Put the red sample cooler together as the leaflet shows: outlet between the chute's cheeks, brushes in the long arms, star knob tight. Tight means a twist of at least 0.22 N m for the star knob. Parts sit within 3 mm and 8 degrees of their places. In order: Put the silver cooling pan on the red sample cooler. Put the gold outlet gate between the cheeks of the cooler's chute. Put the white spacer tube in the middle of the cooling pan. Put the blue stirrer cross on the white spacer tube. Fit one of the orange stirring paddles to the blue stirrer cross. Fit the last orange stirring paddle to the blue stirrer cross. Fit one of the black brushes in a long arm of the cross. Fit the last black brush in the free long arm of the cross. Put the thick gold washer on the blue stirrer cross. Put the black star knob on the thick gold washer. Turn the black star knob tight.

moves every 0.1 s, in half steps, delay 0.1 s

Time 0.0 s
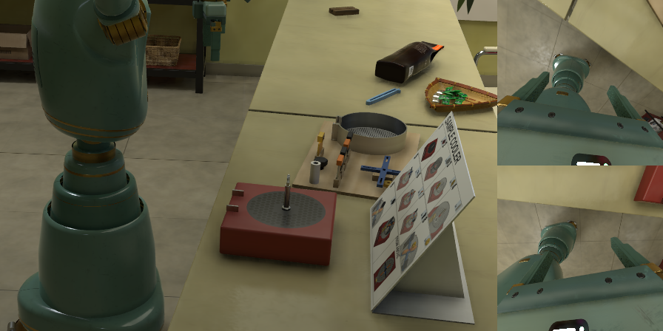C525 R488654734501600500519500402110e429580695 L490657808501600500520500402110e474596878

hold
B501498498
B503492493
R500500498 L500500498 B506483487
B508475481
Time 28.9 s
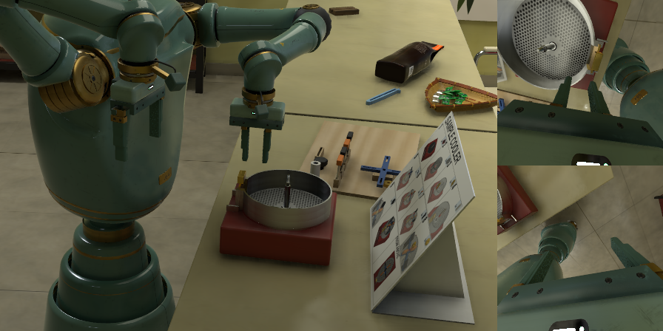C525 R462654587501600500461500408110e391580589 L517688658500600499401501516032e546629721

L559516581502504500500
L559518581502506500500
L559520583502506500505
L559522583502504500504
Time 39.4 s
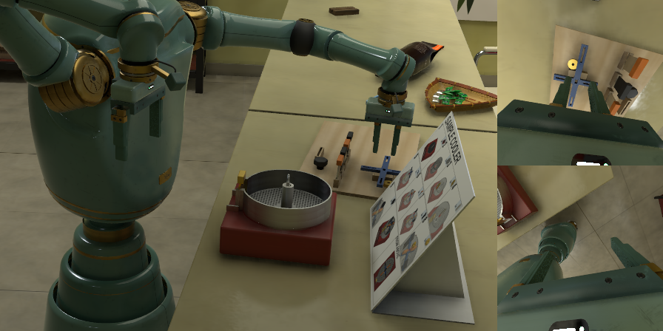C525 R462654587501600500461500408110e391580589 L597707712499600500403499526033e546649763

L500530498
L498512498
L498502500500500498500
hold
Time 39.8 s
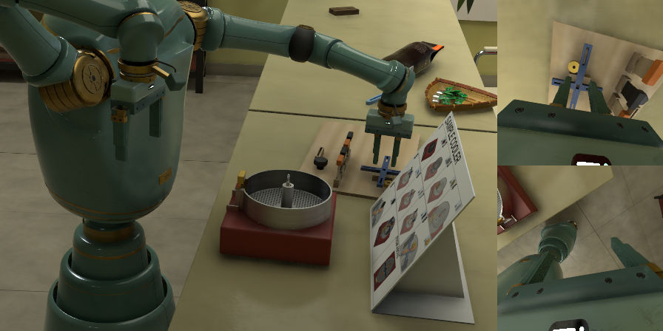C525 R462654587501600500461500408110e391580589 L597713712500600500403500526033e545653762

hold
L500516500
L500534500
L500536500
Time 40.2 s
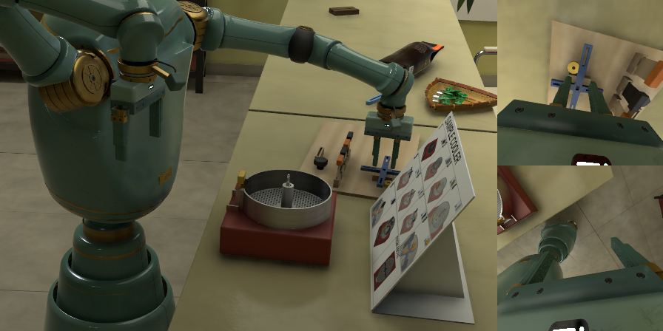C525 R462654587501600500461500408110e391580589 L597715712500600500403500526033e545653762

L498528500
L498514500
hold
hold
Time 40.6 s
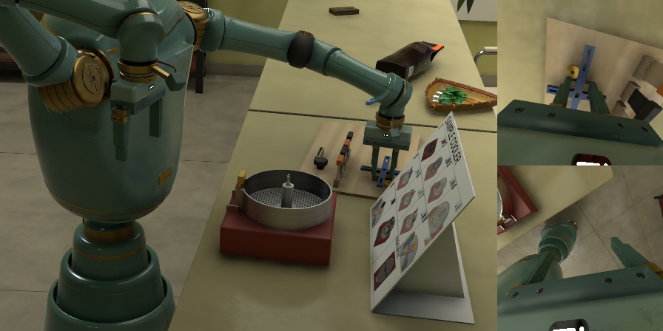C525 R462654587501600500461500408110e391580589 L597720712500600500403500526033e545656761

L500500502500502500467
hold
hold
L500498500
L500494500
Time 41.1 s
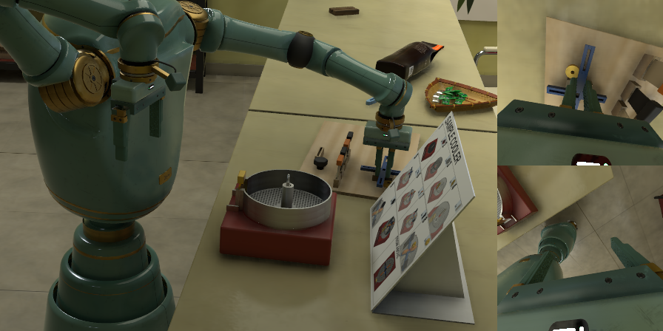C525 R462654587501600500461500408110e391580589 L597720713500600500404500527014e545656761

L500478500
L500462500
L500458500
L500464500
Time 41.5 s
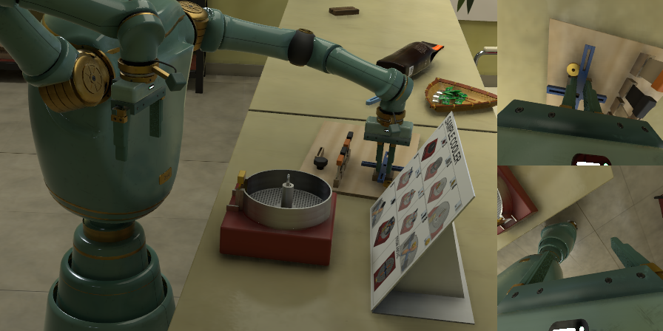C525 R462654587500600500461500408110e391580589 L597716713500600500404500527014e545654762

L498480500
hold
hold
L491480491500498500500
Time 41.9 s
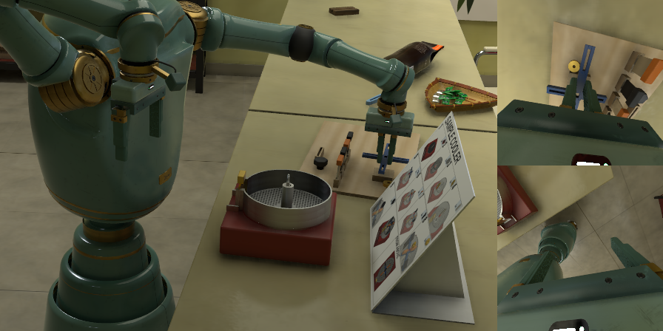C525 R462654587501600500461500408110e391580589 L597711712500600500404500527014e545652762

L479460477
L460452456500498500500
L444454437
L436460426500498500500
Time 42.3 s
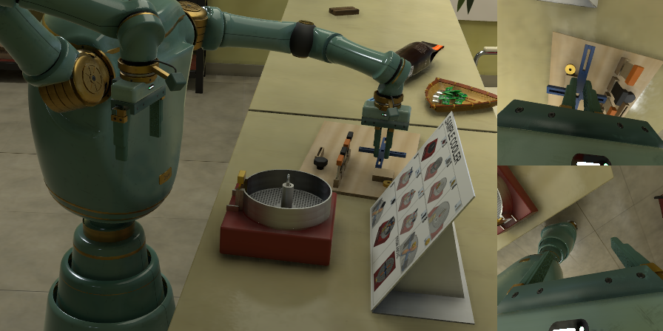C525 R462654587500600500461500408110e391580589 L593705707500600499403500525014e546649762

L433464420500496502500
L431468417500496502500
L431470419
L429472419500496500500
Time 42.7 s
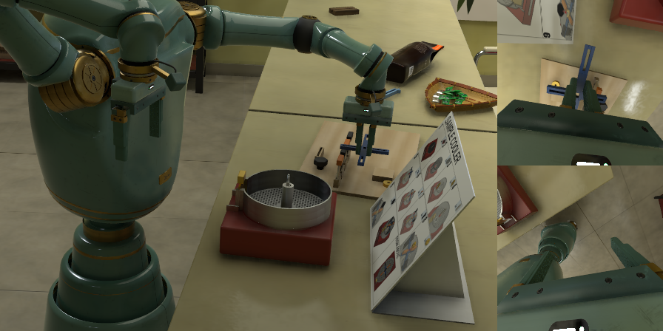C525 R462654587500600500461500408110e391580589 L578697690500600500403501523014e548644756

L429472419
L431474419500496502500
L433476420500496502500
L431478417500496500500
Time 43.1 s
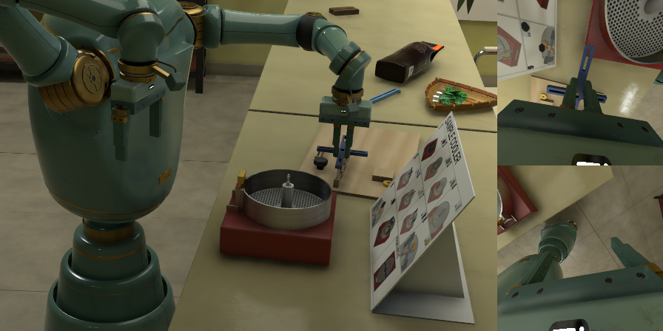C525 R462654587500600500461500408110e391580589 L563691672500600500402500520014e549639743

L431480417
L431484419498498500500
L431488419498496502500
L432490422
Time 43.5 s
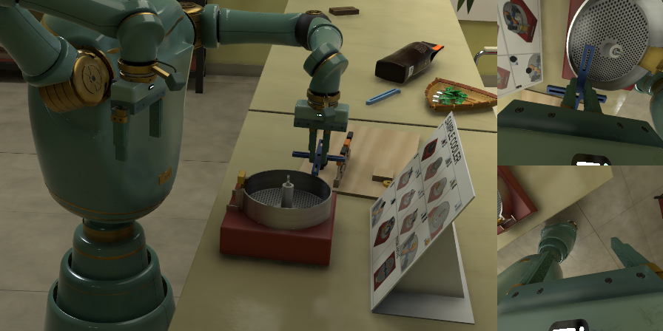C525 R462654587500600500461500408110e391580589 L548687654501600500402501517014e548634726

L436494428500498500500
L453502447
L470508467
L486506486
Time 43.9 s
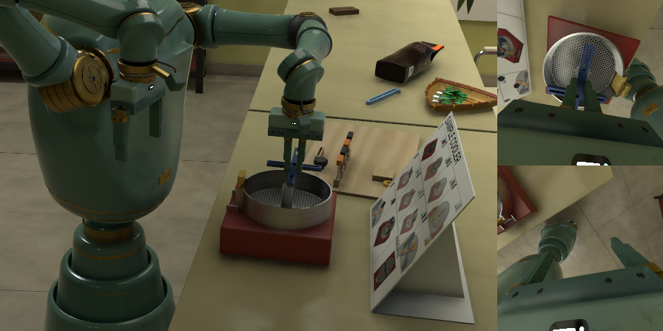C525 R462654587500600500461500408110e391580589 L535686639500600500401500516014e543631710

hold
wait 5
L500498502
hold
hold
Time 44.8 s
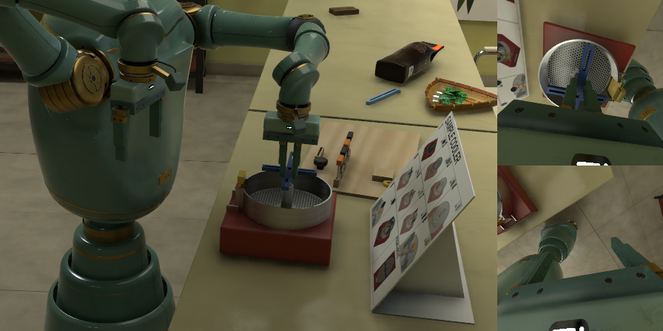C525 R462654587501600500461500408110e391580589 L533687637500600500401500515014e542632708

L498504502
L498510502500498500500
L498510502
L500508500
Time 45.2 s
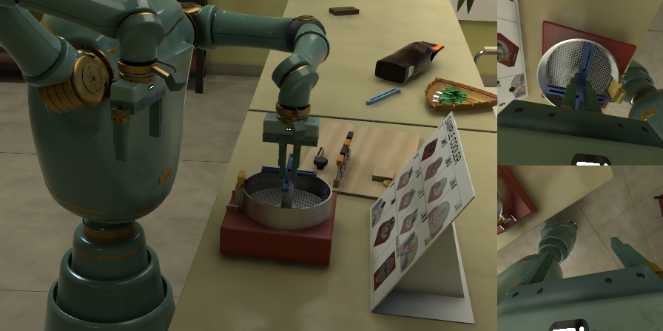C525 R462654587501600500461500408110e391580589 L532689637500600500401500515014e542633708

L500504500
hold
hold
L498510500e500516498
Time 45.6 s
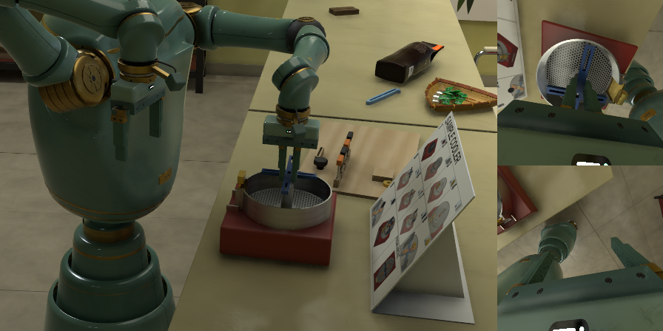C525 R462654587501600500461500408110e391580589 L533689637500600500401500515014e542633708

L498522500
L498522500
L500514502
hold
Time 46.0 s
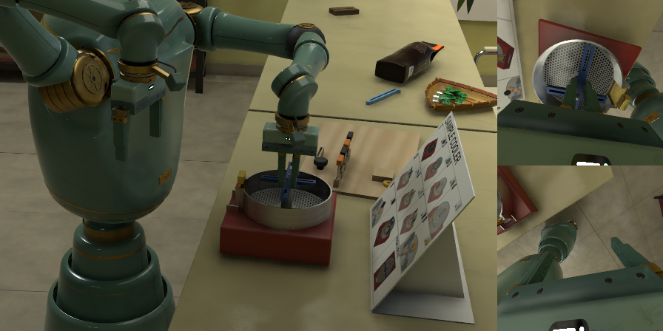C525 R462654587500600500461500408110e391580589 L532694637500600500401500515014e543637708

hold
L498500500
hold
hold
hold
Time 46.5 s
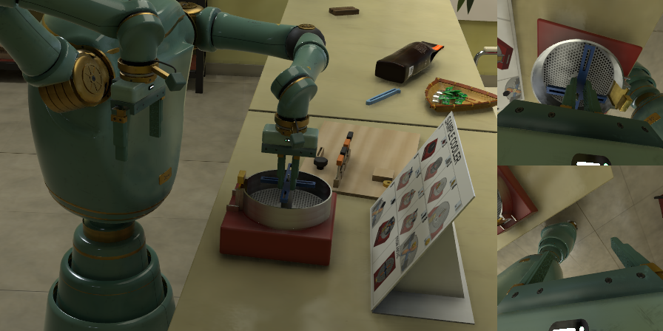C525 R462654587501600500461500408110e391580589 L532694637500600500401500515014e543638708

L500502500
L500506500500502500500
hold
hold
L500502502498500500514
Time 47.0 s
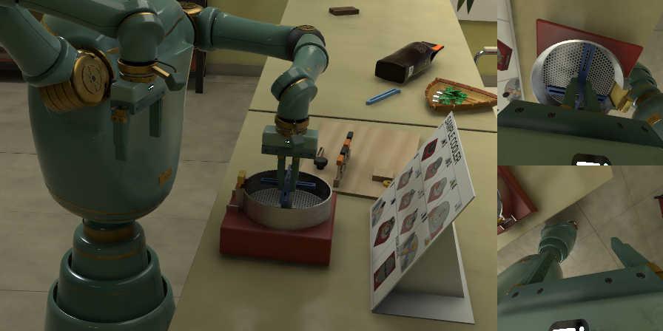C525 R462654587501600500461500408110e391580589 L532695637500600500401500515014e543638708

hold
hold
L500498500
L500494500
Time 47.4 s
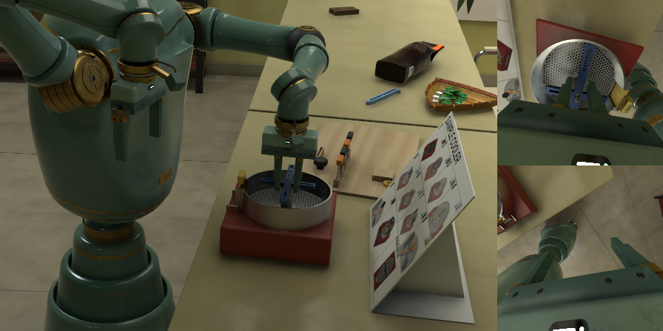C525 R462654587500600500461500408110e391580589 L532695637500600499401500515028e543639708

L501474504
L504452513
L515442536
L527444563502502500500
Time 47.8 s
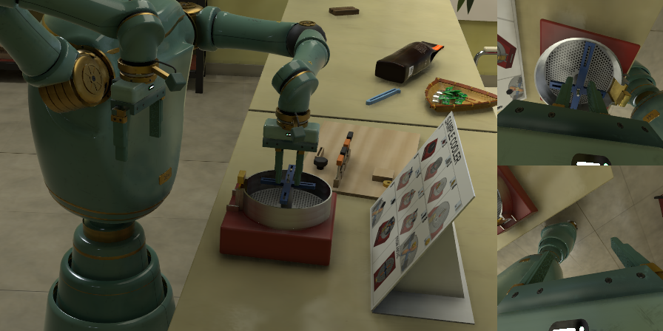C525 R462654587501600500461500408110e391580589 L533690638500600499401500515028e543635710

L539462582502504500500
L543482595
L544498599500502500500
L542508599500504500500
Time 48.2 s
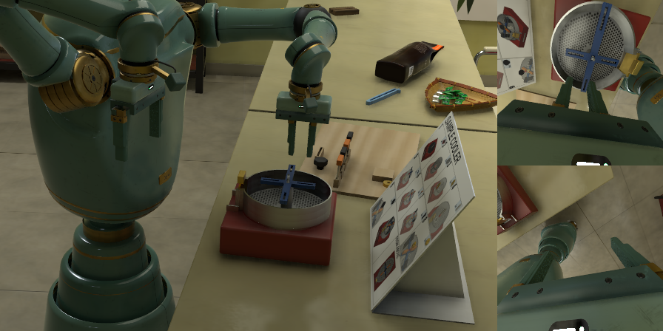C525 R462654587501600500461500408110e391580589 L539682652500600499401500517028e548629727

L544512599502504500500
L546514600e497522592
L544516601502504500500e491526594
L544516601e485522593
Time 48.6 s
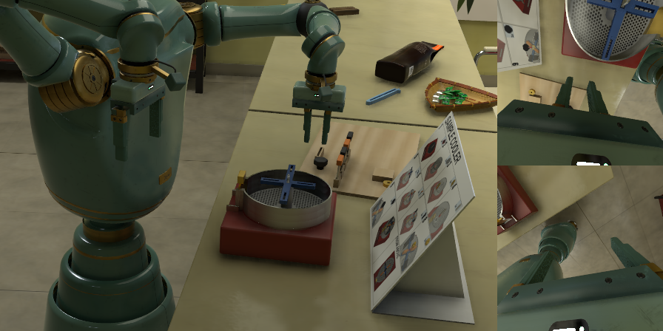C525 R462654587501600500461500408110e391580589 L551684676500600499402501519028e549633749

L544514601502504500500e479522588
L544514599502504500500e474518581
L543518597502504500500
L543520597
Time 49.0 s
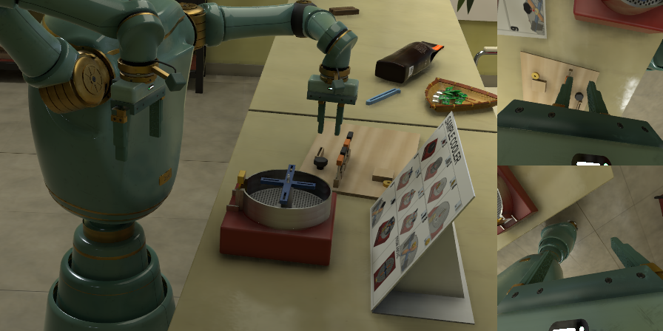C525 R462654587501600500461500408110e391580589 L560687698500600499403500523028e544638769

L541522597500502500500
L541524595500502500500
L540530591502502500500
L537534580502502498500
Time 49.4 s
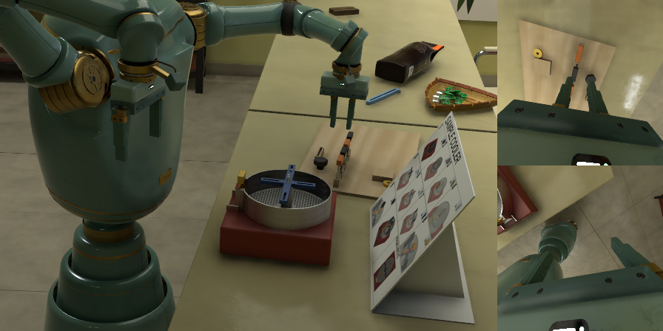C525 R462654587501600500461500408110e391580589 L570692719500600499403500525028e536642784

L526534556
L514530530
L505518511
hold
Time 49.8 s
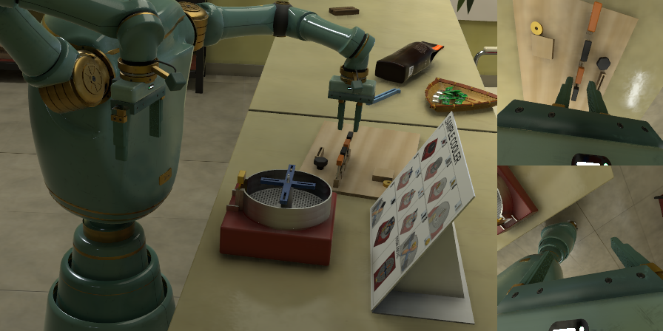C525 R462654587501600500461500408110e391580589 L576699732500600499403500526028e532645790

hold
L500498500
L500502500
L498520498
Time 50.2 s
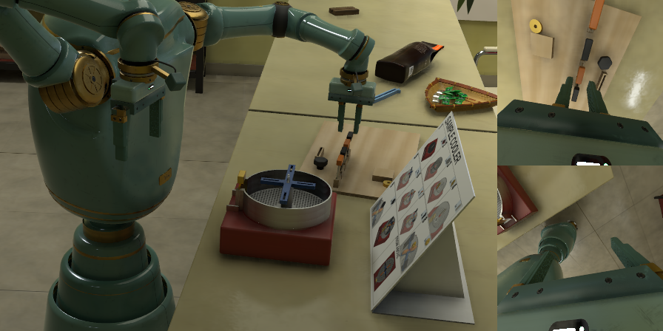C525 R462654587501600500461500408110e391580589 L576700733500600500403500525028e532645790

L496538497500502500500
L496540499
L498534500
L498520500
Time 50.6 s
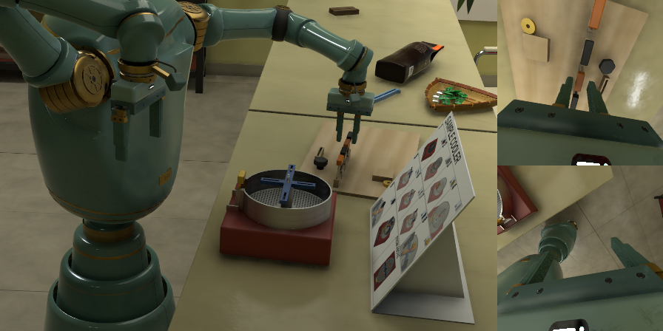C525 R462654587500600500461500408110e391580589 L576708732500600500404500526028e532647789

hold
hold
L500498500500500500472
hold
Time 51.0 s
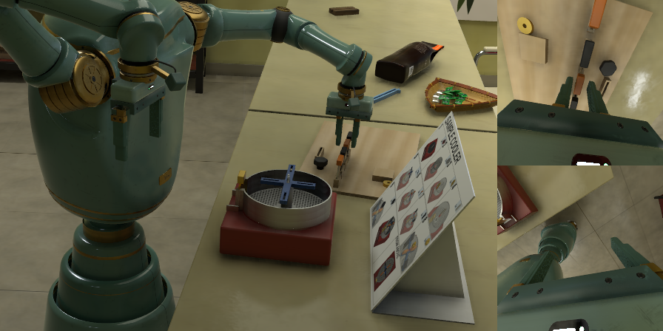C525 R462654587501600500461500408110e391580589 L575709732500600500404500526028e531648789

hold
hold
L500496500
L498478500
L498462500
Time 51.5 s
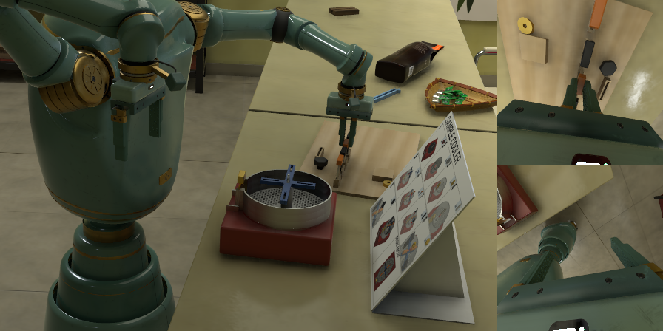C525 R462654587501600500461500408110e391580589 L576709732500600500404500526012e532648789

L498458500
L498464500
L500480502
L500494502
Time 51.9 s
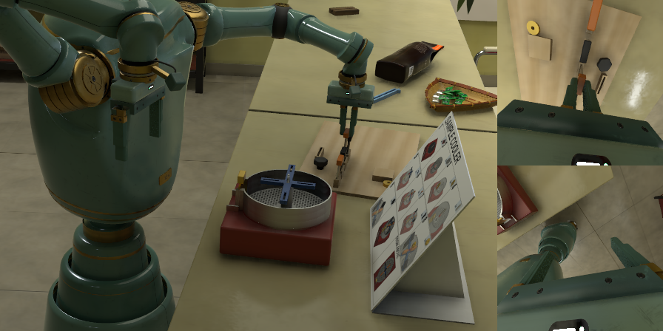C525 R462654587501600500461500408110e391580589 L575701732500600500404500526012e532645790

hold
hold
L498474498500504500500
L495446493500510500500
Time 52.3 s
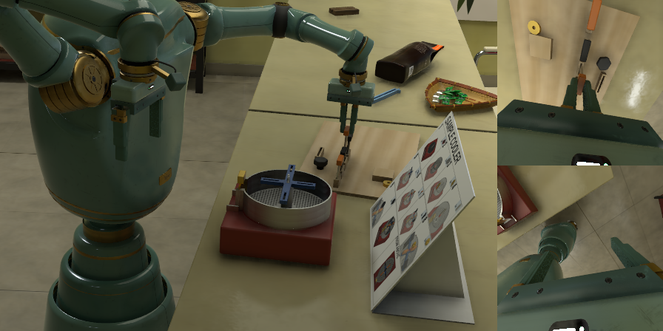C525 R462654587500600500461500408110e391580589 L575700732500600500404500527012e532645790

L489424480500520500500
L479416463500528500500
L466426441500532500500
L456446427500536502500
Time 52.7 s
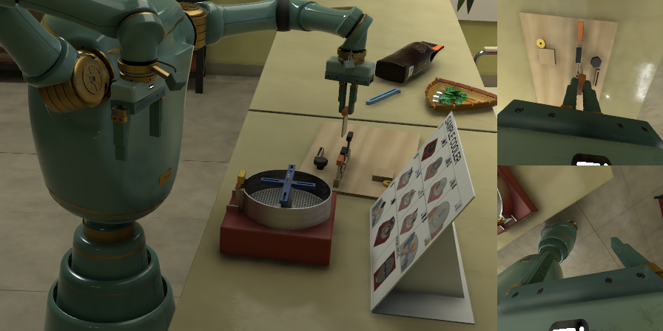C525 R462654587501600500461500408110e391580589 L572683726501600499409501542012e533640788

L453464420500538502500
L455478421500538500500
L455488423500538500500
L455492423500538500500
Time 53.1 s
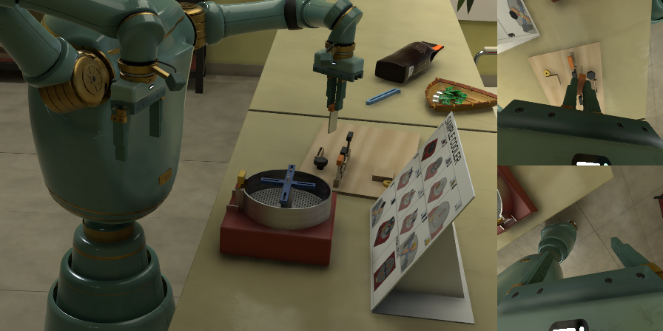C525 R462654587500600500461500408110e391580589 L562676709500600500425500567012e540636778

L454492425500538500500
L454492427500536502500
L456494429498536502500
L460494428498538500500
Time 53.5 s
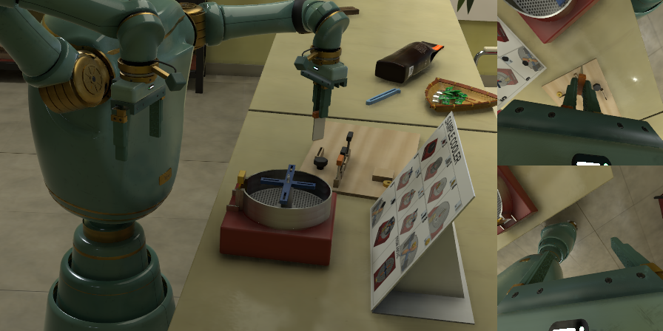C525 R462654587500600500461500408110e391580589 L552675692500600500447499585012e546635764

L458494425500538500500
L457494423500538500500
L455494423498538500500
L453494420498536500500
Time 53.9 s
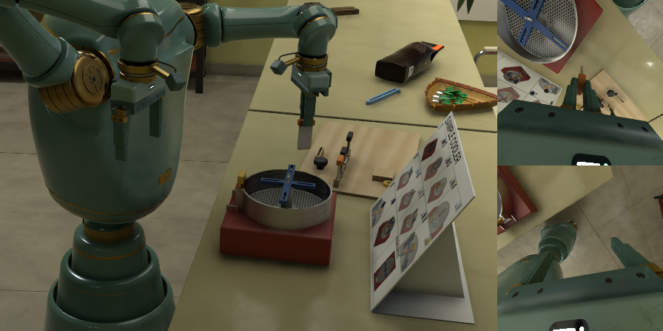C525 R462654587500600500461500408110e391580589 L544674677500600501471499596012e549634747

L450494414498536500500
L449496408498536500500e490508402
L448500410498532500500e483512405
L451502418498526500500e478512412
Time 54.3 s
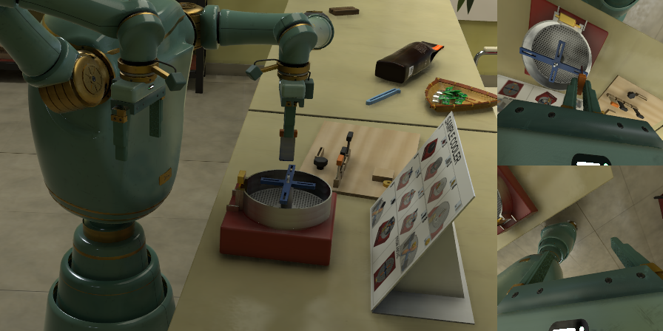C525 R462654587500600500461500408110e391580589 L531673656500600501502499600012e548634727

L464508438498518500500
L479512463498510500500
L490508482
hold
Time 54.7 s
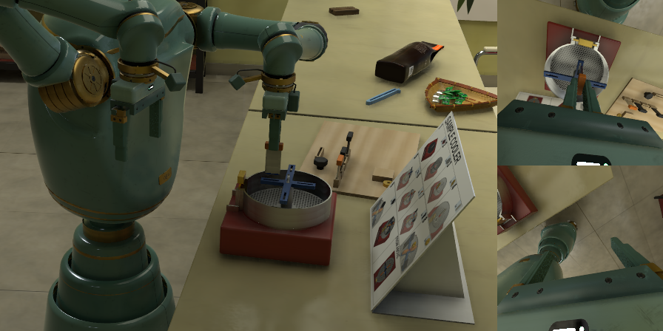C525 R462654587500600500461500408110e391580589 L525675644500600500514500599012e544636712

L500500502500500500500
hold
hold
hold
L500508500
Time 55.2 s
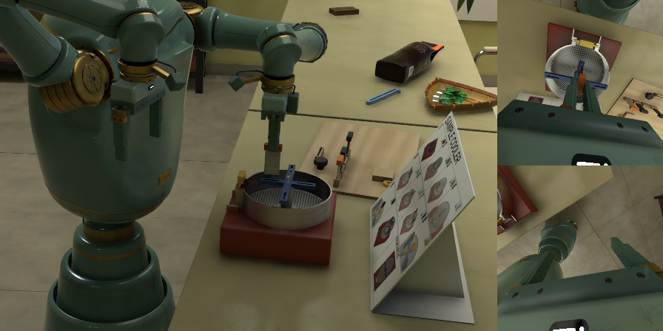C525 R462654587501600500461500408110e391580589 L524675644500600500515500599012e544637711

L498516500500502500500
L498518502
L500518502
L500526502
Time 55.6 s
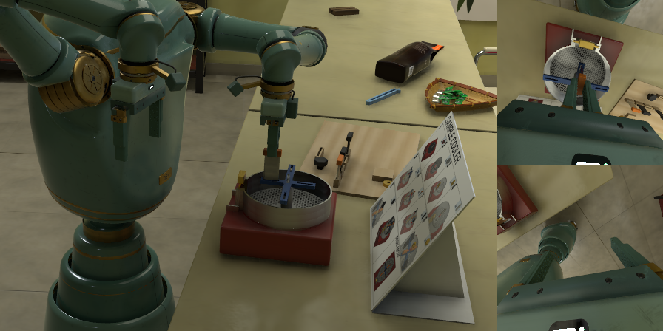C525 R462654587501600500461500408110e391580589 L524679644500600500515500599012e544639711

L500534500
L500544500
L500550500
L500542500
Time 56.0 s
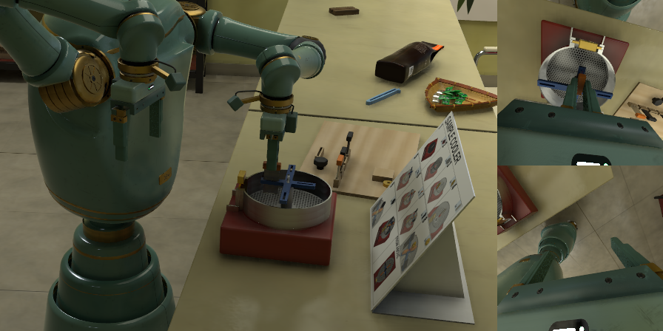C525 R462654587501600500461500408110e391580589 L524688644500600500515500599012e544645712

L500528502
L498514502e498520502
hold
hold
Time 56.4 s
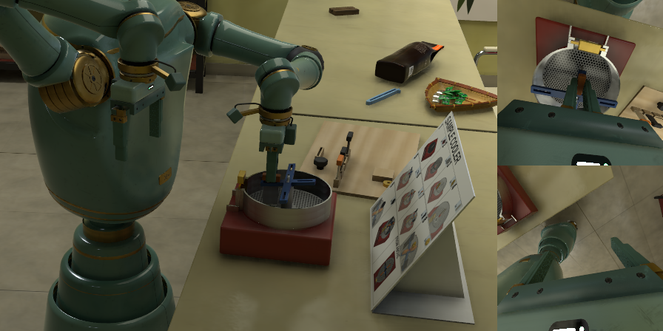C525 R462654587501600500461500408110e391580589 L525693644500600500515500599012e543651712

hold
L498502500500500502514
hold
hold
hold
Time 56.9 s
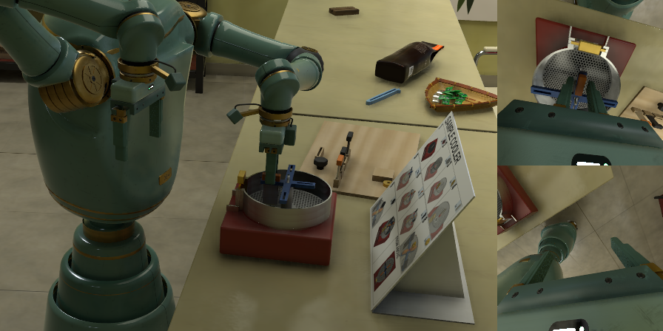C525 R462654587501600500461500408110e391580589 L524693644499600500515500599026e543652712

L501486504500496500500
L503466508500492500500
L515460522500486500500
L534470547500476500500
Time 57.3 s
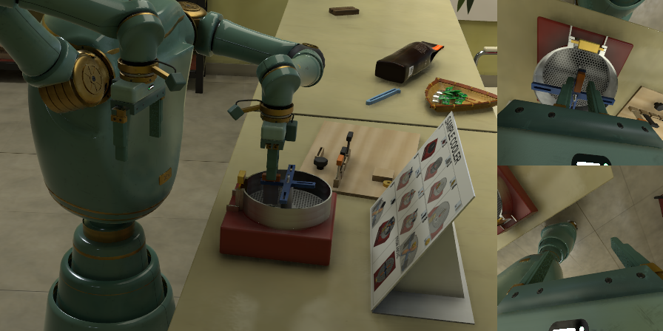C525 R462654587501600500461500408110e391580589 L525690644499600500512500599026e544649713

L544486563500466500500
L544500563500464500500
L540506556502464500500
L537506552502464500500e508502558
